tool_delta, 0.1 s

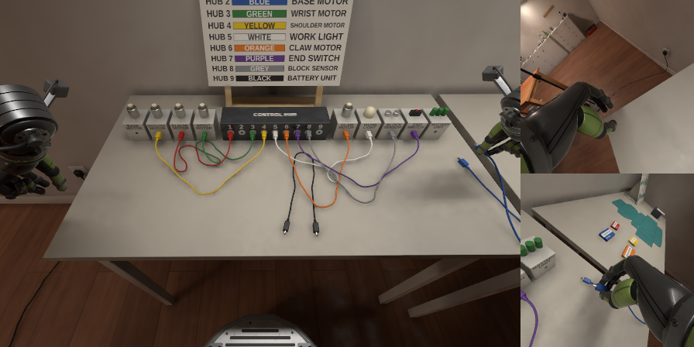R 563 443 422, -3 99 15, 98 0 20, 5, tips 14 36 124, 24 56 126, 6 56 125, -10 42 56, -22 42 51. L -427 407 286, 0 100 3, 100 0 -1, 23, tips 15 -28 124, 23 -65 125, 6 -66 125, -10 -40 66, -22 -40 59. Base. Head 0 52. Camera 552, 0 79 62, 100 0 0

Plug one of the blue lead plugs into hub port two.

R495505451500512504495t505528488i496483493m499488493r500500500l500500500 L500500500500500500499t500501500i500500500m500500500l500500500 B500500500
